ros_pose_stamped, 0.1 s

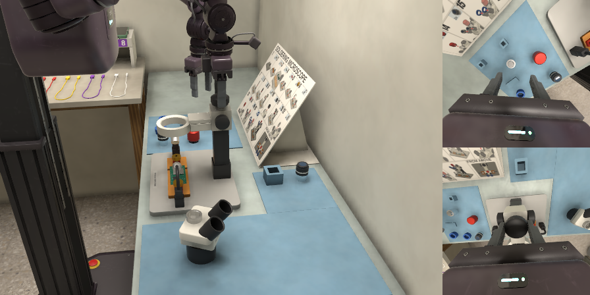R 385 6 249, 0 0 -100, 1 -100 0, 47. L 359 316 153, 0 0 -100, -70 -71 0, 60. Base. Camera 269 -968 655, 10 86 -49, 99 -12 -1
right_pose: {position: {x: 0.3849, y: 0.0061, z: 0.2493}, orientation: {x: -1.000, y: -0.005, z: -0.001, w: 0.000}}
right_gripper: {position: 0.0467}
left_pose: {position: {x: 0.3590, y: 0.3161, z: 0.1535}, orientation: {x: -0.926, y: 0.378, z: 0.002, w: 0.002}}
left_gripper: {position: 0.0598}
base: {forward: 0.0000, left: 0.0000, turn_left: 0.000}

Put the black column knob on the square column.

right_pose: {position: {x: 0.3847, y: 0.0057, z: 0.2477}, orientation: {x: -1.000, y: -0.005, z: -0.001, w: 0.000}}
right_gripper: {position: 0.0279}
left_pose: {position: {x: 0.3588, y: 0.3163, z: 0.1534}, orientation: {x: -0.926, y: 0.378, z: 0.002, w: 0.002}}
base: {forward: -0.0001, left: 0.0001, turn_left: 0.000}
